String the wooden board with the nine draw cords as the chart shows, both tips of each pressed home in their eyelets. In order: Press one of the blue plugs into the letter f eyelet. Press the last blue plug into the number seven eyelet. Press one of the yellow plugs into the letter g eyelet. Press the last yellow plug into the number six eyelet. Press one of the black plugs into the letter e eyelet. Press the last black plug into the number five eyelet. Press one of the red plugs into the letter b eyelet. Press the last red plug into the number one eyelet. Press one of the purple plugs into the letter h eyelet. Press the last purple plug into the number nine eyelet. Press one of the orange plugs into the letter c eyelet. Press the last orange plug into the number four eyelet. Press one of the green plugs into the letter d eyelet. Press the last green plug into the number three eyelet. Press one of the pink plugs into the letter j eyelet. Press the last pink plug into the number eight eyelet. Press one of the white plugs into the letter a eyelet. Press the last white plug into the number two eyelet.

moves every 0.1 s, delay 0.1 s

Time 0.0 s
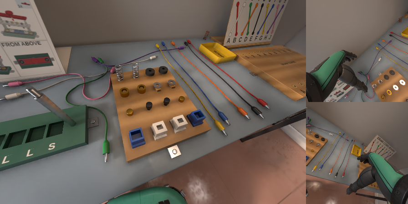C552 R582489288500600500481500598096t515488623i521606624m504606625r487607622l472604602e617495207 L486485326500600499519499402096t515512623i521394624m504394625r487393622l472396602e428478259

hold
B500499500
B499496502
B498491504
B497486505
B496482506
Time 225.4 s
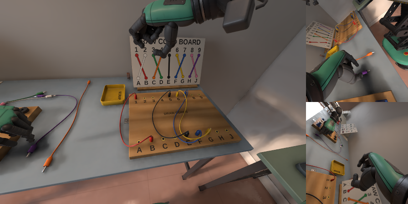C543 R494520327471587540407465509013t517527607i517568608m507543575r490540566l479539560e606502274 L405575287500600500407500464012t516472624i515434625m507457573r490460565l479461559e372528199

R487485488513487499500 L498493509500472500500r500500501
R491489491510491499500 L498494509500472500500
R494492494506494499500 L499494509501472500500
L499494509501472500500
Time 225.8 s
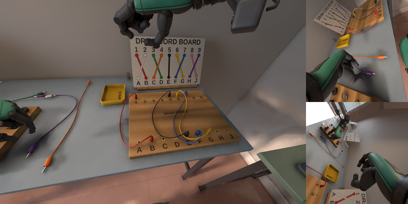C543 R489514323465580549407467487013t517527607i517568608m507543575r490540566l479539560e605501275 L404572291500600499430499429012t516472624i515434625m507457574r490460566l478461560e374526194

L498493509501472500500
R500500500 L498493509500472499500
L499493509500472499500
L499494509500472500500
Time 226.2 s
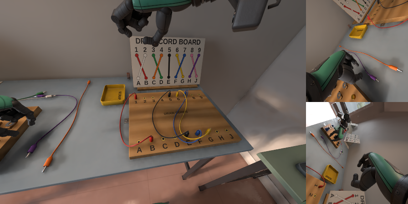C543 R488514322464579549407467485013t517527607i517568608m507543575r490540566l479539560e604501275 L404570295500600499465499406012t516472624i515434625m507457574r490460566l478461560e375523191

L498494509501472500500
L499494507501472500500
L500495503500472500500
L500497499500472500500
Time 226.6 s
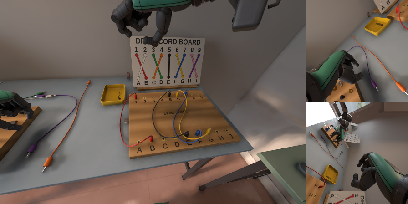C543 R488514322464579549407467485013t517527607i517568608m507543575r490540566l479539560e604501275 L403567298500600500506500400012t516472624i515434625m507457574r490460566l478461560e374524194

L501498495500472500500
L502499491500472500500
L502500488500472500500
L503500488500472500500
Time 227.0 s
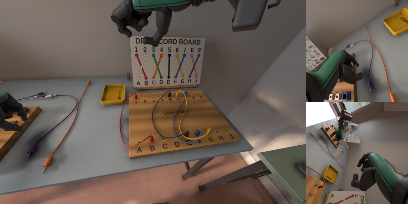C543 R488514322464579549407467485013t517527607i517568608m507543575r490540566l479539560e604501275 L403566296500600500547500412012t516472624i515434625m507457574r490460566l478461560e373526198

L503500488499472500500
L502501488499472499500
L502501488499473499500
L502500491499480500500
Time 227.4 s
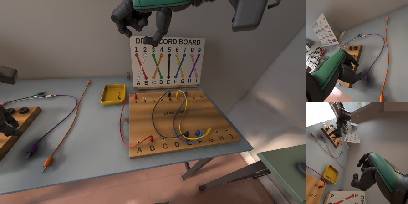C543 R488514322464579549407467485013t517527607i517568608m507543575r490540566l479539560e604501275 L404566291501600501579500439012t516472624i515434625m507457574r490460566l478461560e372532207

L502500494499487500500
L501501495499490500500e501504512
L501501496499491500500e501501511
L502500497499492500500e500496509
